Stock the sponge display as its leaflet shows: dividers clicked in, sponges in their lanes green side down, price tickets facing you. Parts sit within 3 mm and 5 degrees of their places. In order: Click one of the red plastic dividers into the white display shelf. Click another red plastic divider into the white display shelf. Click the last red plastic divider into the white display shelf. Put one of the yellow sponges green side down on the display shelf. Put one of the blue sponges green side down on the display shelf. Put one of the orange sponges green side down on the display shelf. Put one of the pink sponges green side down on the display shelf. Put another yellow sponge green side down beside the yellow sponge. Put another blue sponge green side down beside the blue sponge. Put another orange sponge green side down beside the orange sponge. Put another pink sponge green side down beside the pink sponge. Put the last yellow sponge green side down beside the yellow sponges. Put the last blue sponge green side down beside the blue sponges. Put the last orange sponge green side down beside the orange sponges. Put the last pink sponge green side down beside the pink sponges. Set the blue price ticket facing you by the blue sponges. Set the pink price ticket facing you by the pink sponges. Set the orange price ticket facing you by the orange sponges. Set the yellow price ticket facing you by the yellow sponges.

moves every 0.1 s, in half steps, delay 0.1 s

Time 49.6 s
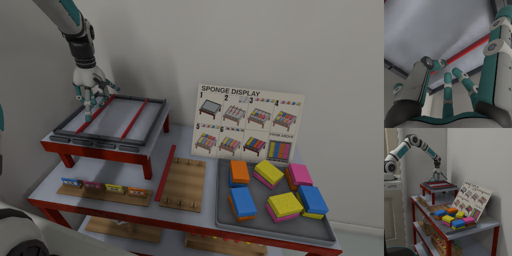C538 R412595403494600501401494513020t500482647i609464632m511514647r489514647l389464630e441484316

R559470477499500498500t500499500m501501500r499501500
R578484472t500496500m502503500r498504500l498499498
R586492471499500498500t500499500m501501500r499501500
R589496467t500496500m503504500r497504500
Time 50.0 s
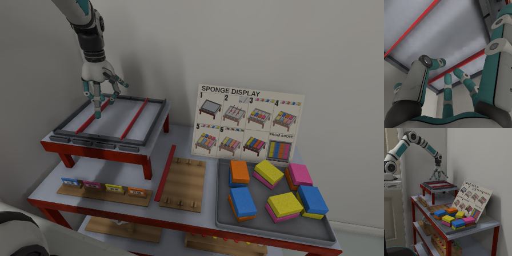C538 R428589398495600501401495513027t500478647i611464630m513517647r487518647l388464630e448476310

R587494465499500496500t500499500m501501500r499501500l499500499
R587494465t500496500m502504500r498503500
R587494468t500499500m501501500r499501500
R589494467499500498500t500496500m503504500r497504500
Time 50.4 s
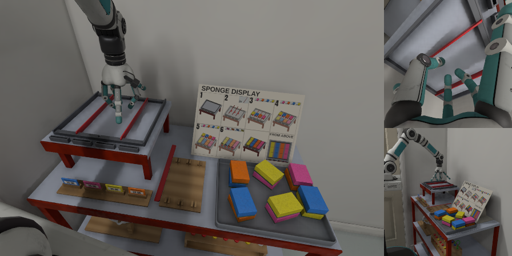C538 R444589392497600501401497513032t500476647i612464630m514520647r486520647l388464630e453472306

R587494468499500496500t500499500m501501500r499501500l498499498
R581496470t500496500m502503500r498503500
R573496472t500499500m501501500r499501500
R564496476499500498500t500495500m503504500r497504500l499500499
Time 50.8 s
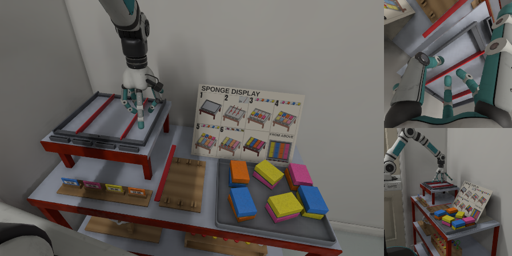C538 R464588385498600500401498513039t500472647i612464630m516522647r484522647l387463629e461468300

R556494479t500499500m501501500r499501500
R545496481t500496500m502503500r498503500
R536498485t500499500m501501500r499501500
R525498488499500498500t500495500m503504500r497504500
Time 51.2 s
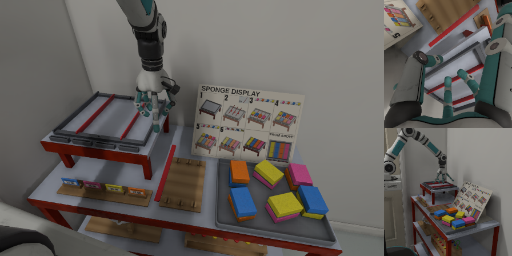C538 R473588382499600500401499513045t500469647i612464630m518525647r482525647l389464631e464467298

R518498490t500493500m504506500r496506500l498499498
Rt500490500m506508500r494508500
R503498498t500489500m507509500r493509500
Rt500489500m507510500r493510500
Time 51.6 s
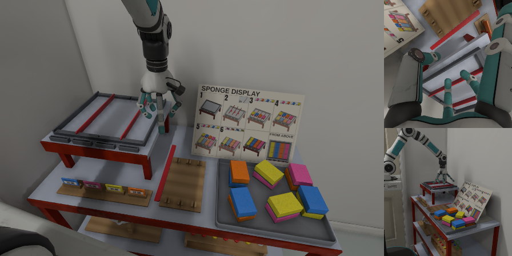C538 R476588381500600500401500513064t500459647i612464630m524532647r476532647l387463629e465467298

Rt500489500m507510500r493510500
Rt500491500m505508500r495508500
Rt500491501m506508501r494508501
Rt500483503m510514503r490514503
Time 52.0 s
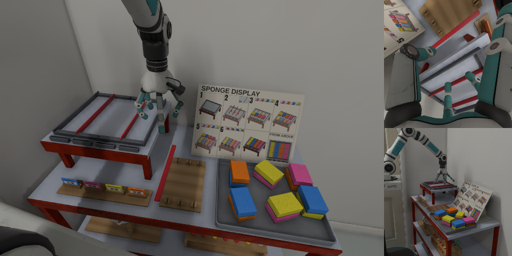C538 R476588381500600500401500513086t500448647i612464630m530541647r470541647l387463629e465467298

Rt500475502m517523502r486520502
Rt500471499m518524499r482525499
Rt500477497m514519497r485520497
hold
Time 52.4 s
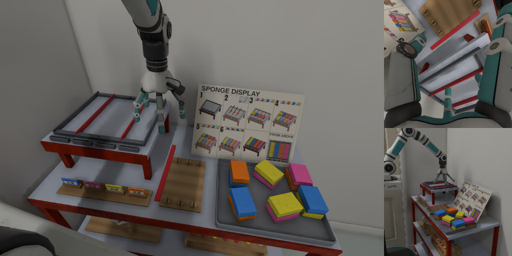C538 R476588381500600500401500513144t500419649i612464630m548565649r453565649l387463629e465467298

hold
hold
hold
R506498498t500503500i501500499r501499500
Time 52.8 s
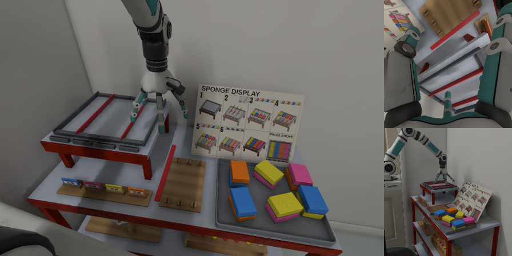C538 R476588381500600500401500513158t500410647i612464630m553572647r447573647l387463629e465467298

R510500501t500509500m498497500r503496500
R514504503501500502500t500512500m496494500r505494500
R518506505t500511500m494492500r506492500
R523506506501500502500t500508500m494492500r506492500
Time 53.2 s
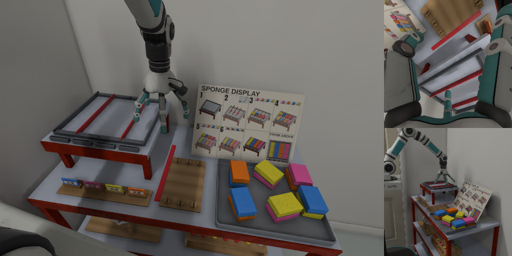C538 R479589382499600500401499513145t500422647i611464631m548566647r452566647l387463629e466468299

R528508510502500503500t500505500m494492500r506491500
R532510512501502504500t500504500m494492500r506491500
R535516513501502504500t500504500m494492500r507491500
R535526513t500505500m494492500r507491500
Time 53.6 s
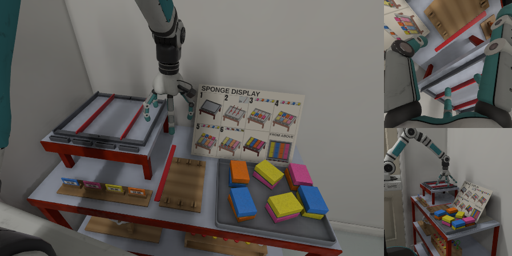C538 R485591385496600500401496514124t500429647i611464631m541557647r460556647l387463629e470470302

R531536510502500503500t500506500m494492500r507491500
R519546507501500504500t500507500m494492500r507491500
R509556503t500508500m494492500r507491500
R506560501501500502500t500508500m494491500r507490500
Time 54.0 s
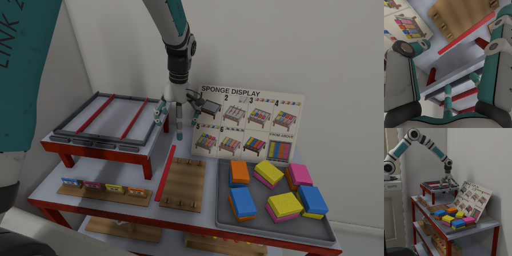C538 R489602387494600500401494514102t500437647i611464631m534547647r468545647l387463629e474476309

R503560501502500503500t500508499m493491499r507490499
R502560499t500508499m493490499r507490495
R502560499501500502500t500508500m493490495r507490491
R502558499501500502500t500509501m493490492r506491489
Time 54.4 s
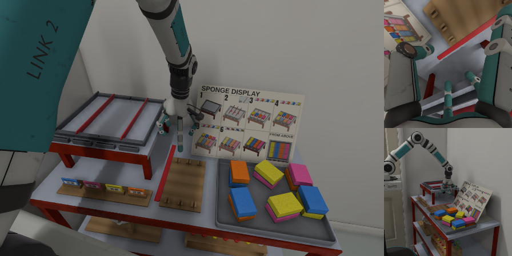C538 R489615387492600501401492514076t500447646i611464631m526536646r477533642l387463629e476483315

R502556499t500510499m493491489r506492490
R502552499501500502500t500511495m494492490r506492494
R499550498502500503500t500511490m494492493r506493497
R497544499t500511488m494493497r502497499
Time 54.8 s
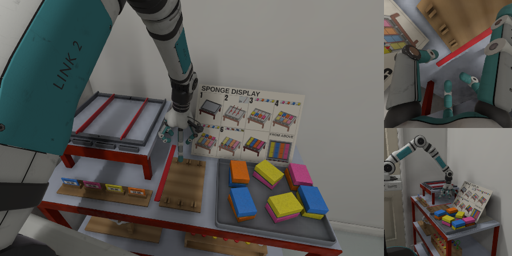C538 R489627388490599501401490514050t500460642i611464631m518525634r484523633l387463629e478489320

R496540501501500502500t500511491m498498499r502497500
R493536500501500504500t500510495m498497500r501498500
R490532499t500508498m499498500
R490526499502500503500t500500502m499499499r501499499l501500500
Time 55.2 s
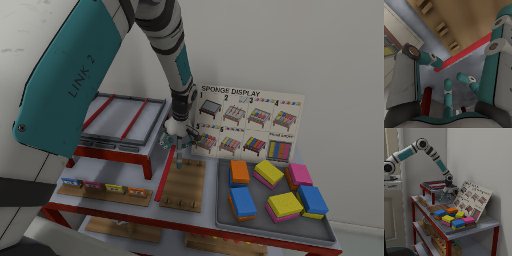C538 R488635388488599501402488514035t500473633i611464631m515521633r485520633l387463629e479495324

R488524501502500506500t500497501i500500499m497496498r503496498l502501502
R490520499t500496499i502499498m499499500r500499500l500501500
R492518498501500504500t500501498l498500498
R493512500t500506499
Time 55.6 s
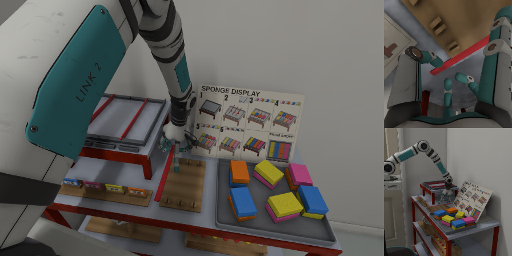C538 R485640389484599502402484514034t500470633i610464631m514519632r486518632l390465632e479498326

R494510499502500503500t500506498i501500499m499498499r502498499l498499498
R494506499t500501500i501500499m500501500r500501500l497499497
R499504498t500501500m501500500
Ri503499497m501501501l496498496
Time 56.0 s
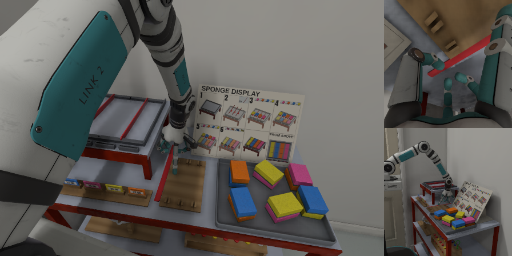C538 R484642389483599502402483513031t500475632i610464631m513519632r486518632l390465632e479500327

hold
R501498497
Rl499500499
hold
R502500499
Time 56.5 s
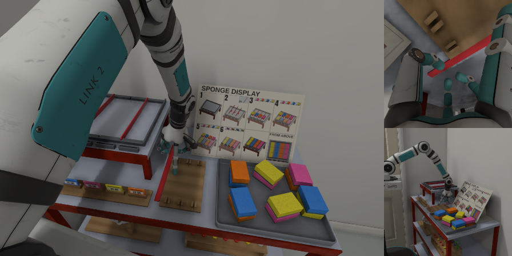C538 R484642389483599502402483513031t500476632i612464630m514519633r486519632l387463629e479500327

R502502499l499499498
R501504497499500498500l498499498
R499506498l497499497
R499508498499500496500l498499498
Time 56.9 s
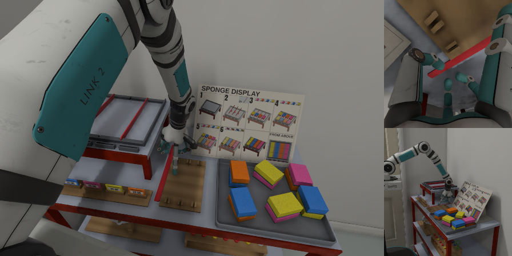C538 R484643389484599502402484514031t500476632i612464630m514519633r486519632l389464631e479501327

R499508498l498500498
R499508498501500494500
R499506498500500493500
R498504497499500491500l497499497
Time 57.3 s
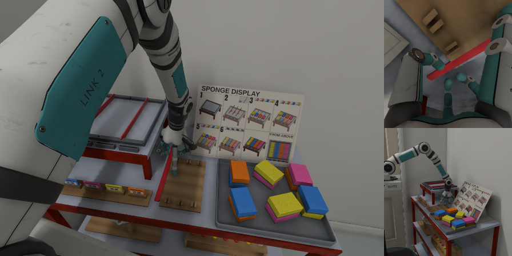C538 R484645389486599502402486513031t500476632i612464630m514519633r486519632l389464631e478502328

R498504497499500491500
R496504498500500493500
R497502499498500494500
R499500498498502494500i501500499l498499498
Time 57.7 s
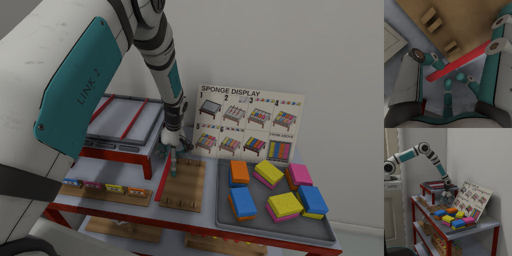C538 R483647389493600501401493514031t500476632i612464630m514519633r486519632l388464630e475502329

R499502498500500493500i502499498
hold
R499500498501500497500i501500499l500500499
hold
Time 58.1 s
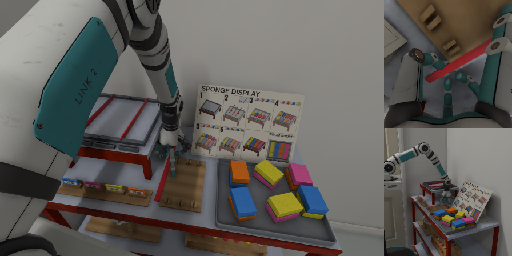C538 R483647389497600500401497514031t500476632i613463629m514519633r486519632l387463629e474502329

hold
Rl497499497
Rl496499496
Rl496499496
hold
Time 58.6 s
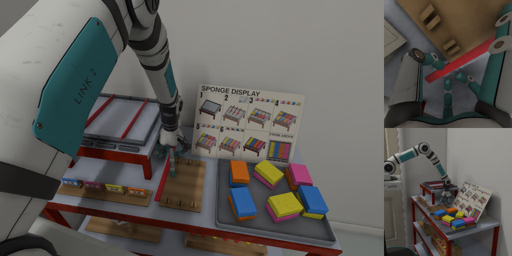C538 R483647389497600500401497514031t500476632i613464629m514519633r486519632l390464632e473502329

R501500497l496499496
R501502497499500498500l496499496
R501504497
R502504499
R502504499502500499500
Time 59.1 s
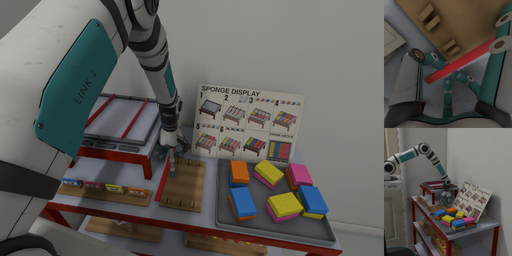C538 R483648389498600499401498514031t500476632i614463628m514519633r486519632l389464631e473503330

Ri499500501
R499502498502500499500
Ri498500502
hold
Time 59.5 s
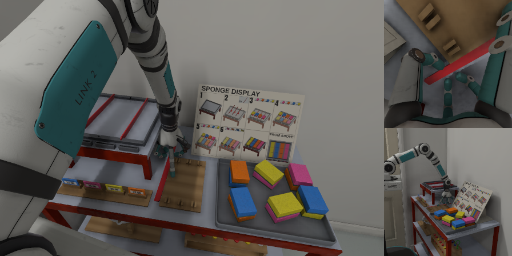C538 R482649389499600499401500514031t500476632i615463627m514519633r486519632l389464631e473504330

Ri497501503
hold
Rt500502500i498501502m499498500r501499500l498499498
Rt500505500m497496500r503496500
hold
Rt500504500m496496499r503496500
R501500497t500504500m497496500r503496500
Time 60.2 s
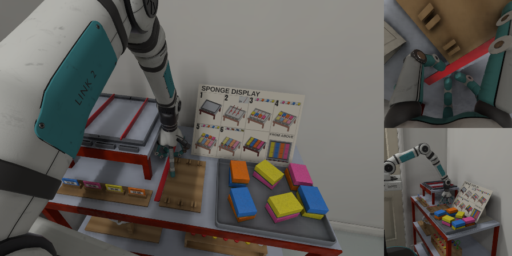C538 R482649389499600499401500514023t500480632i614463628m512516633r488516632l389464631e473504330

Rt500504500i498501501m497496500r503496500
Rt500499500m501500500r501498500
Rt500501498i498501502m499499498r501499498l499500499
Rt500503497i496501504m498498497r502498497l502500502
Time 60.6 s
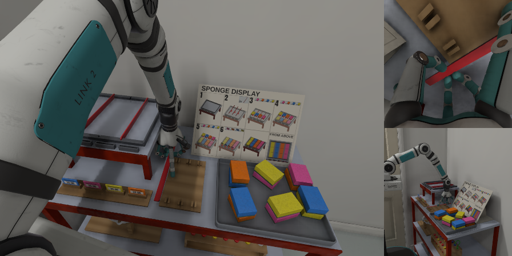C538 R482648389499600499401500514018t500482633i614463627m510514633r490514633l389464631e473504330

Rt500503498i495502505r501498498l504501504
Rt500503499l505501504
Ri494502505l505502504
Rm499497499l504501504
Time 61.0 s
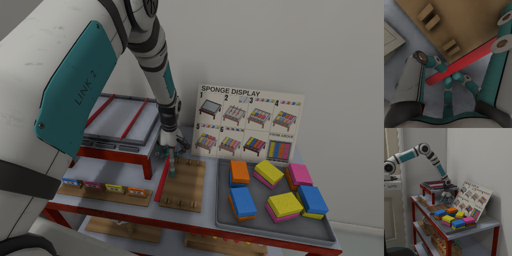C538 R483649389499600499401500514018t500482632i614463628m509514632r490514632l391465633e473504330

hold
Ri494502505l503501502
hold
R501500497t500503498i493502506l506502504
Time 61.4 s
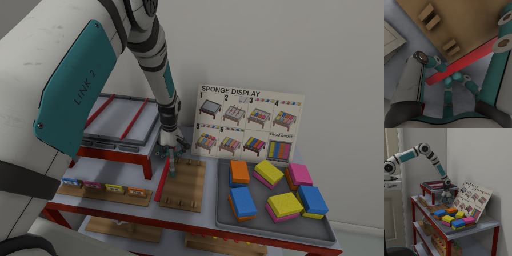C538 R483648389500600499401500514017t500483632i613463628m509513632r490514632l393465634e473503330

R501498497502500503500
R501494497
R502492499502500506500l506502504
R502490499502500506500i494502505r501497499l506502504
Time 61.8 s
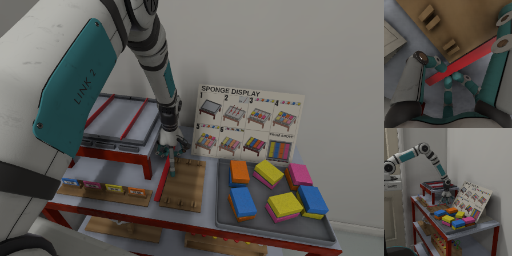C538 R482647389498600500401498514017t500483632i610464631m509513633r490514632l397467637e473503329

R502490499i494502505l506502504
R501492497502500503500
R501492497502500503500i495502504m499497498l503501502
hold
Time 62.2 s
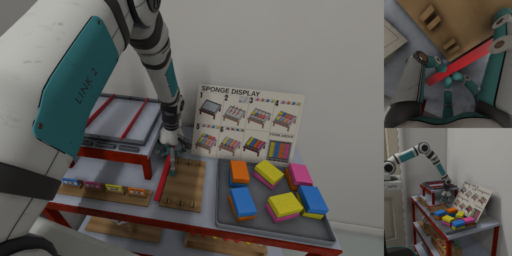C538 R483646389495600501401495514017t500482632i606465634m509513633r490513632l403468641e474501329

Ri495502504
R500498500500500500500
Ri495502504
hold
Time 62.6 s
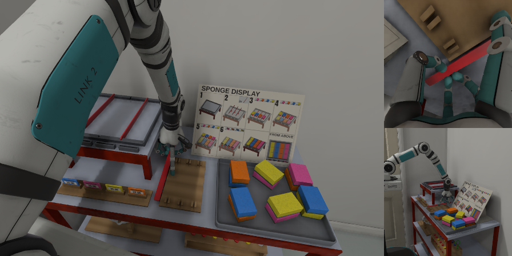C538 R483646389495600500401495514017t500482632i604466636m509513633r490513632l403469641e474501329

R501498497i494502504
R501496497500500500500
R503494498
R503494498498500501500i494501504m500497498
R505492497497500502500
R508488494497500502500i496501503
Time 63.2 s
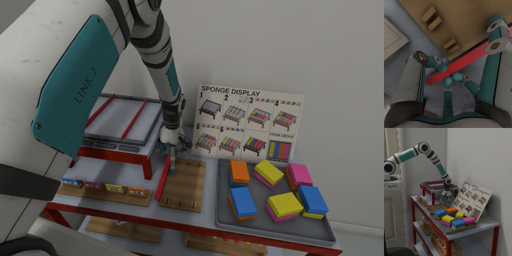C538 R483645389494600499401494514017t500482632i599468639m509513633r491513632l403469641e475501329

R512484489497500502500
R513484484497500499500t500504497i495502503l504501502
R515484480498500497500m499496498l505502503
R515482476
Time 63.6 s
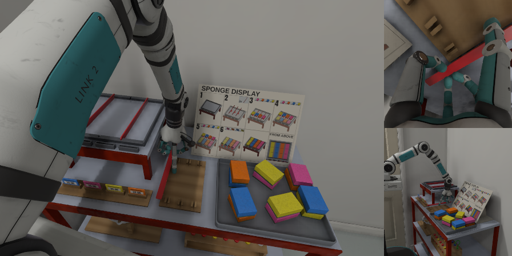C538 R485643387494600496401494514017t500482632i595469642m509513632r491513632l405469642e476499327

R514482474501500497500i496501502l504501502
R513488472499500496500
R509494470
R508496468501500497500
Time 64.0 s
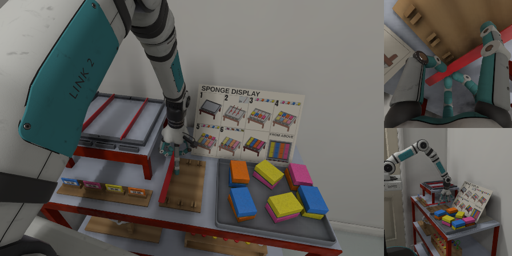C538 R488640382496600496401496514017t500482632i591470644m509513633r491513632l409470644e476496325

R508498468i498501501r500497499l501501501
R505498468
R505498468499500498500
R505498468
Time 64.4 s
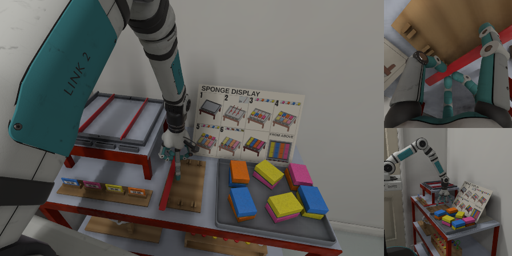C538 R489640376497600497401498514017t500482632i590471645m509513633r490513632l410471645e477492323

R506498469
R507498471502500499500
R506498469501500497500
R504500471
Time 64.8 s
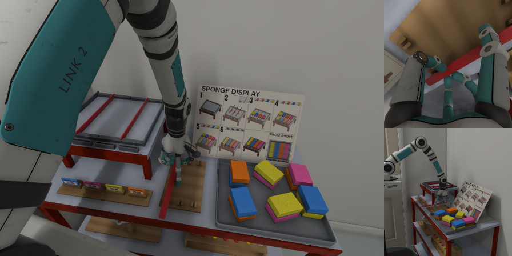C538 R490640369498600497401499514017t500482632i589471645m509513633r490513632l410471645e478489320

R505500475
R504504481
R504508488502500499500
R502510492
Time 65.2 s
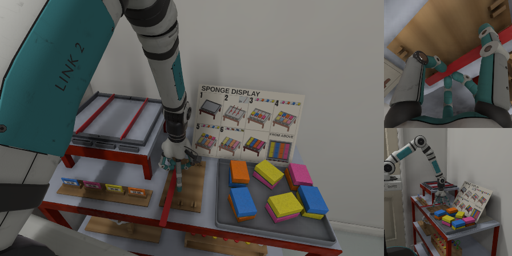C538 R491641364499600497401500514017t500482632i589471645m509513633r490513632l410471645e478489319

R501508494
R501506497
hold
R502500499
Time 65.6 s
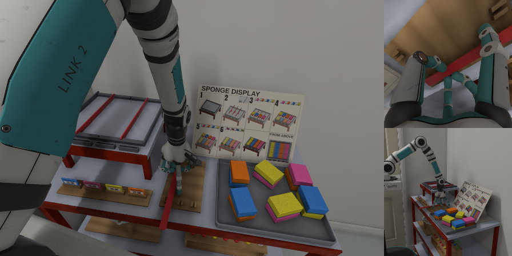C538 R491643364500600497401500514017t500482632i589471645m509513633r490513632l410471645e478490320

hold
hold
R501500497503500501500
R501502497
R501502497
